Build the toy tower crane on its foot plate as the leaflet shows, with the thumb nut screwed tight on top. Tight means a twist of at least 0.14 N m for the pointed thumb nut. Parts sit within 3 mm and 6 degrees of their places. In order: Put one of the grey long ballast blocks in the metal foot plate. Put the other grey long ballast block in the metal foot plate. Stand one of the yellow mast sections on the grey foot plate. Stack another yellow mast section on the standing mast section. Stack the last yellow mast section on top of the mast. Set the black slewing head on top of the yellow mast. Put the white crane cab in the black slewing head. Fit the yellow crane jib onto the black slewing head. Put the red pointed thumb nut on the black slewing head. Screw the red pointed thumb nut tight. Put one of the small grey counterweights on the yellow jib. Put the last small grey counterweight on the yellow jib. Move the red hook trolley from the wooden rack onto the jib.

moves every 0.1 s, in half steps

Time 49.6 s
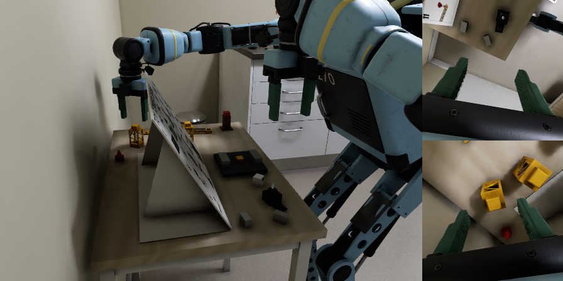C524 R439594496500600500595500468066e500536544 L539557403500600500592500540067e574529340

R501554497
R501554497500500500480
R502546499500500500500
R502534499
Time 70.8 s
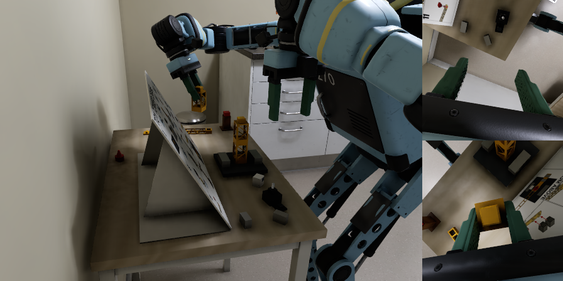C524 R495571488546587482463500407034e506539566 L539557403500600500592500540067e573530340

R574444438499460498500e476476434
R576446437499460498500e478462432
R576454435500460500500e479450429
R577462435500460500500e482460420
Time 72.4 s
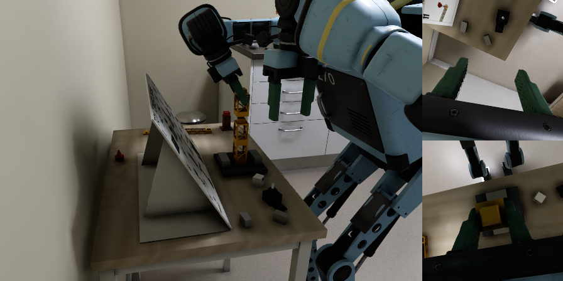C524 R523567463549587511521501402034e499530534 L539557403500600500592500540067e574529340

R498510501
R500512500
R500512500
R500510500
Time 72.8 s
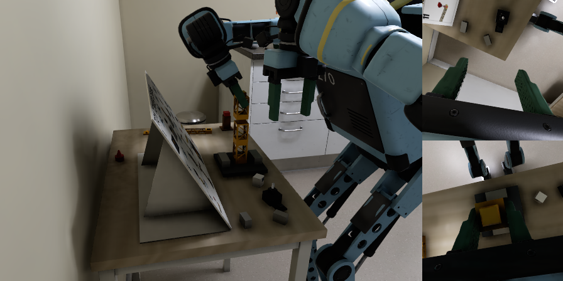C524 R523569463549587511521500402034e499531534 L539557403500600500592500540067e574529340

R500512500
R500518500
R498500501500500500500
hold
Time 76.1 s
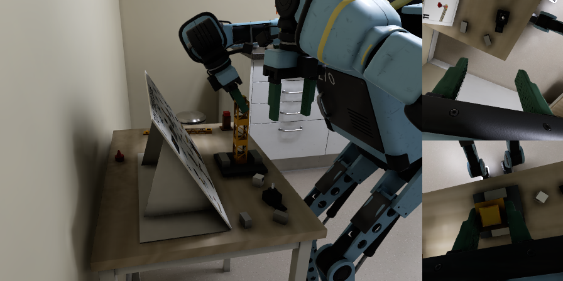C524 R523572463549587511521500402034e500533534 L539557403500600500592500540067e574529340

R501500502
hold
R502494499 L501504502
R502476499 L499522509e500500500
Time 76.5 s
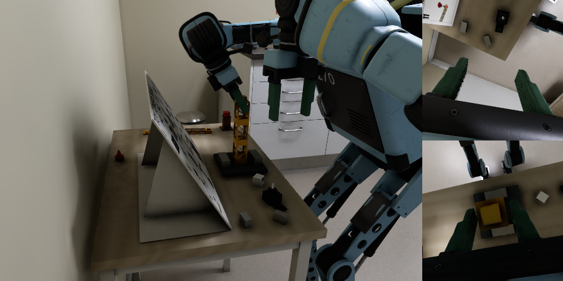C524 R523572463549587511521500402046e499533534 L539557403500600500592500540067e574530340

R500454500 L499546517e500498500
R500430506e499456503 L498570526500498500500e497500499
R506420517e499432515 L497588530e490518508
R514448548e501448548 L497596535501498502500e484538514
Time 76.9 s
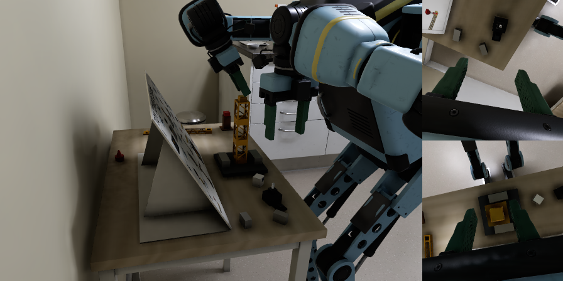C524 R524558465549587511521500402046e499523535 L538571408500600500591500541067e572531341

R520490580 L497598537e480550517
R521514596 L495596537500498500500e479554520
R522520598 L496592533500498500500e483552520
R515518598 L498578520501498502500
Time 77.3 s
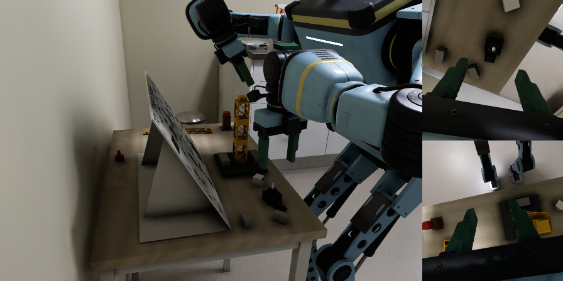C524 R528559483549587510521500402046e501523554 L538592416500600500591500542067e568542345

R510514600 L501558508
R499504599 L501530502
R489498601
R480492599
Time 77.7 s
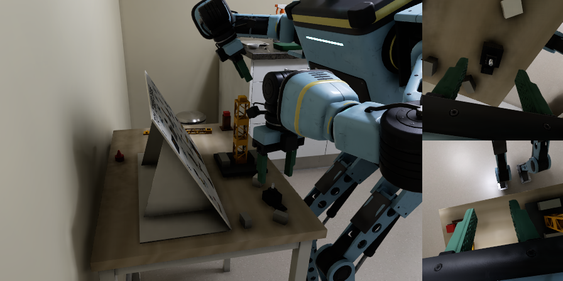C524 R529560505549587510521500402046e509525575 L538600417500600500590500543067e569546346

R476488594
R481490576
R486492553e530492541
R490496528
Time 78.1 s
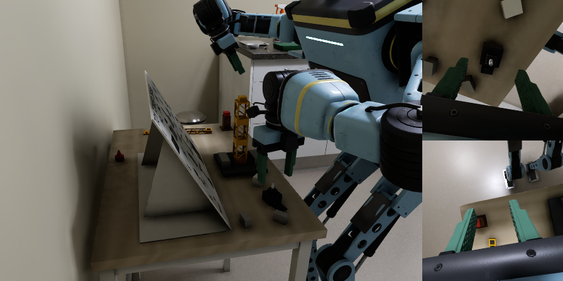C524 R525558521549587510521500402046e518525589 L538600417500600500590500543067e569546346

hold
hold
R500500500
L500504500
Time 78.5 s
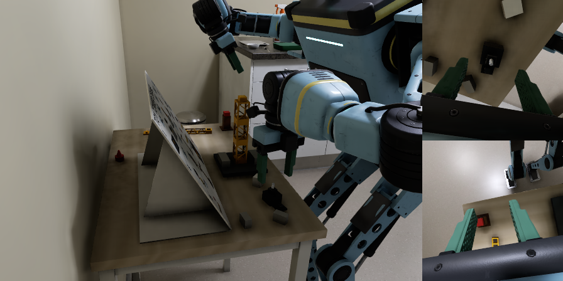C524 R524558522549586511521500402046e519524590 L538600417500600500590500543067e569546346

L498520501
L498538501499500498500
L498548501
L498552501500500500480
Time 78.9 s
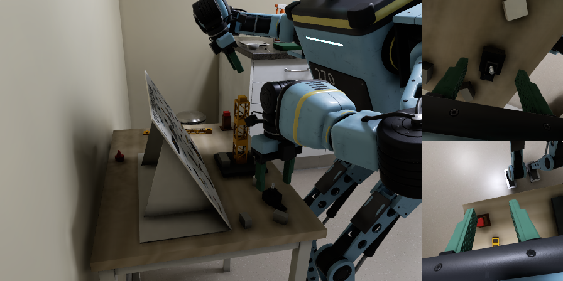C524 R525558523549586511521500402046e519524590 L537605417500600500590500543067e569550347

L498546501
L498534501
L498518501
hold
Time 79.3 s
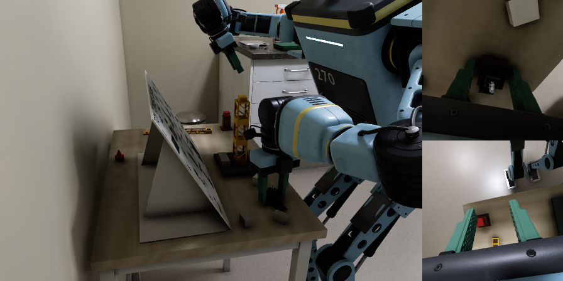C524 R525558522549586511521500402046e519524590 L537614417500600500590500543047e570554348

hold
L502500499502500499460
L502500499502500499460
L500500500500500500460
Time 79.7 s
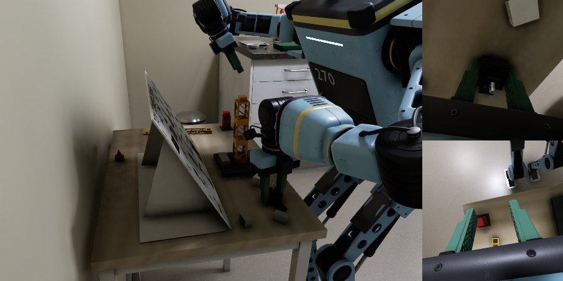C524 R525558522549586511521500402046e519524590 L537614417500600500590499543034e570554347

hold
hold
hold
L500474500500494500500
L500446500500486500500e492472494
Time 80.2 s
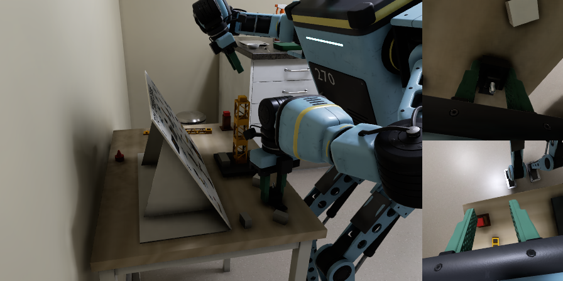C524 R524558522549586511521500402046e519524590 L537612417500600500590500544034e570553347

L499420503500472500500e486462496
L497404505500460500500e481460500
L495400518500456500500e470464510
L494402532498454501500e453464524
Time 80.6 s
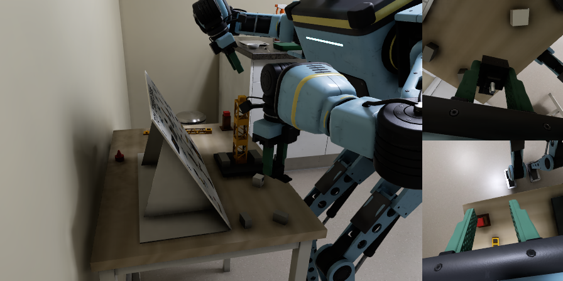C524 R525558522549586511521500402046e519524590 L536593419500600501575500566034e566545347

L492406547497454499500e439458537
L490412560499454498500e431436546
L486420568500454500500e433428552
L486424572500452500500e437416559
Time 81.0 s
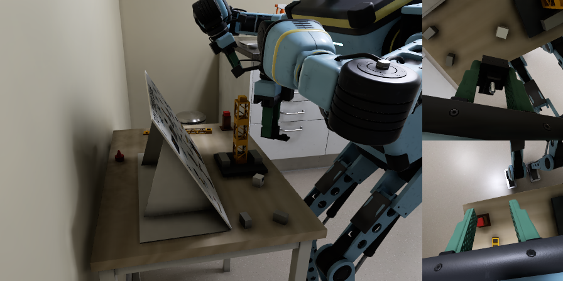C524 R524558522549586511521500402046e519524590 L535576429500600500552500585034e552532357

L483428575500452500500e442424567
L478430579500452500500e447438574
L470436581501454502500e452450579
L464446581501454502500e464438575
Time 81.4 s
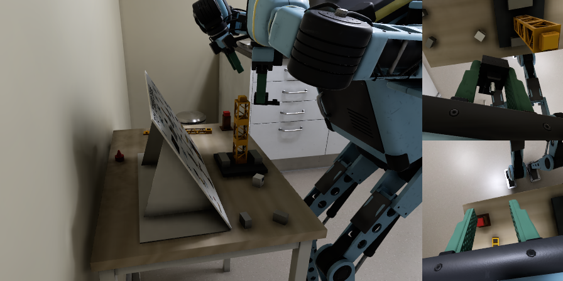C524 R524558522549586511521500402046e519524590 L530559448501600500515500599034e541518372

L455458582501454502500e471432577
L454478576500456500500e476454575
L468510550500466500500
L485534520501478502500
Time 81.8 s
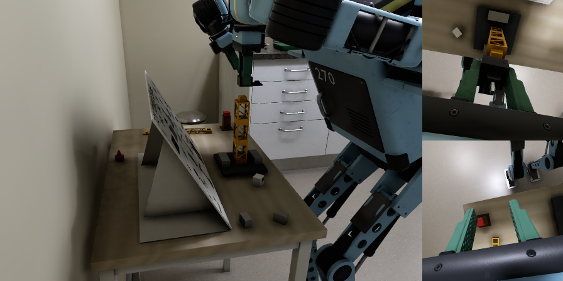C524 R525558523549587511521500402046e519524590 L522553463501600499486501599034e535508388

L496530501
L501512497
hold
hold
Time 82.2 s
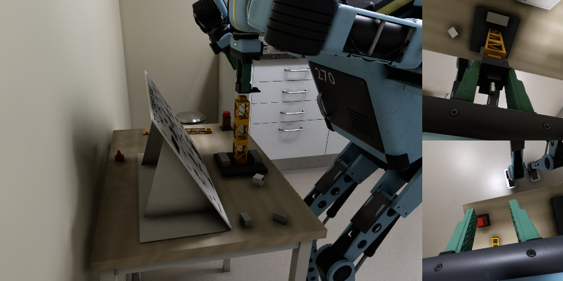C524 R525558522549586511521500402046e519524590 L522558464500600500479500598034e535510388

hold
L498502501
L498506501
L500508500
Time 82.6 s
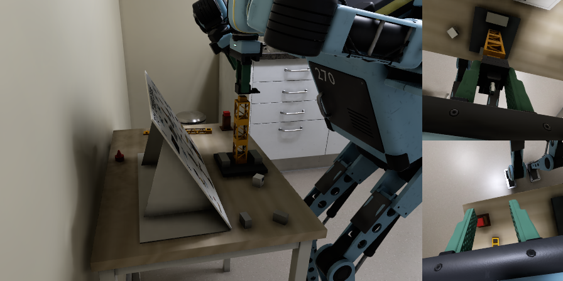C524 R525558522549586511521500402046e519524590 L521559464500600500480500598034e535511388

L500508500
L500510500
L500510500
L500510500
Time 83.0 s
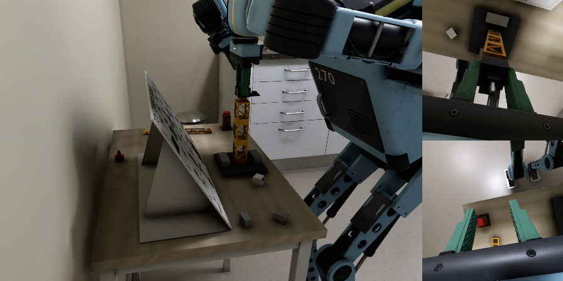C524 R524558522549586511521500402046e519524590 L521561464500600500480500598034e535512388

L500510500
L500510500
L500508500
L500508500
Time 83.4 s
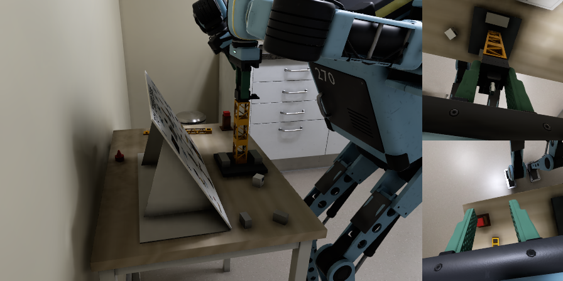C524 R525558522549586511521500402046e519524590 L521563464500600500480500598034e535513388

L500510500
L502510499
L502508499
L500508500
hold
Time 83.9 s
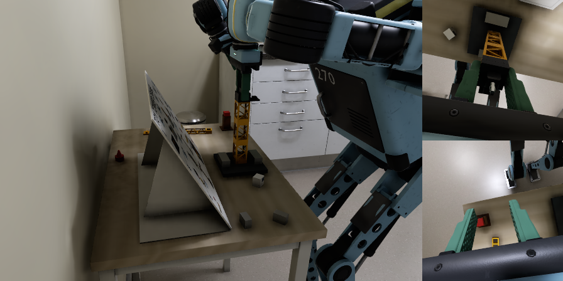C524 R525558522549587511521500402046e519524590 L521564464500600500480500598034e535514387

hold
L499504498500500500512
L499500498
hold
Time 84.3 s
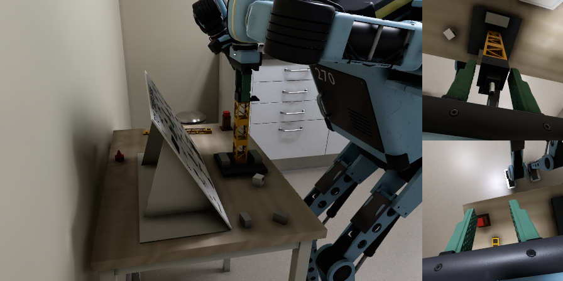C524 R524558522549586511521500402046e519524590 L521565464500600500480500598046e535514387

L500494500
L500476500
L500450500
L504424499500504500500
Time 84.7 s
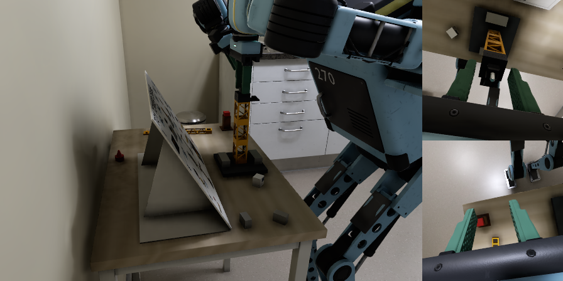C524 R524558522549586511521500402046e519524590 L521557463500600500480500598046e535511387

L515418493499510498500
L540462481500520500500
L565518468500528500500
L577554460500530500500
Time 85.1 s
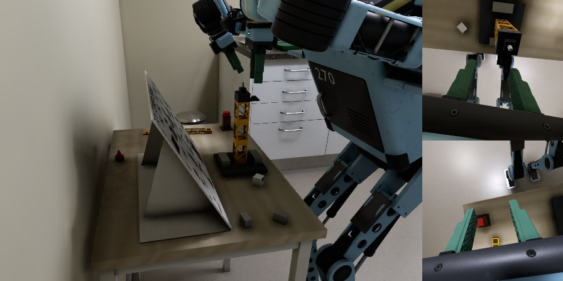C524 R525558523549586511521500402046e519524590 L532553459500600500496500600046e537508383

L572566457500530500511
L555574457499532498500
L533582453499532498500
L505586452499530498500
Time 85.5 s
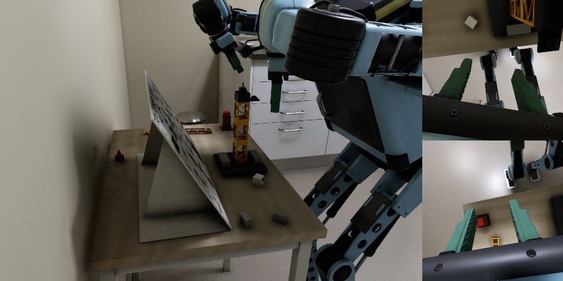C524 R525558523549586511521500402046e519524590 L541570449500600500519500598057e541518373

L484588451499530498500e527554449
L470586453500530500500e529548455
L462586456500532500500e528548463
L465588463500532500500e524550475
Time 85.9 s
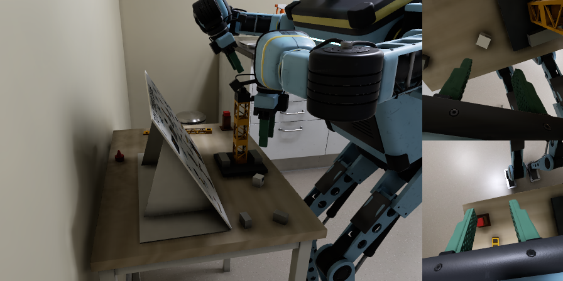C524 R525558522549587511521500402046e519524590 L534588439501600500542500591057e546530363

L474590473500528500500e518546484
L487578485501522502500
L496558495501516502500
L500530500
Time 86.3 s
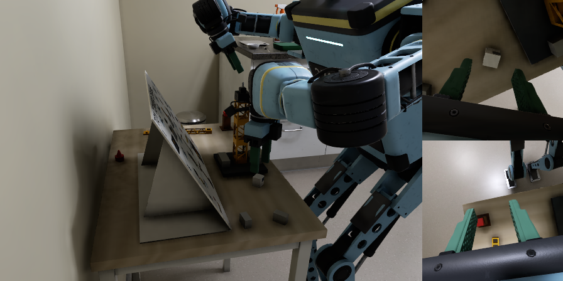C524 R525558522549586511521500402046e519524590 L532604436500600500555500584057e549538361

hold
hold
L500522500
L498544501500500500480
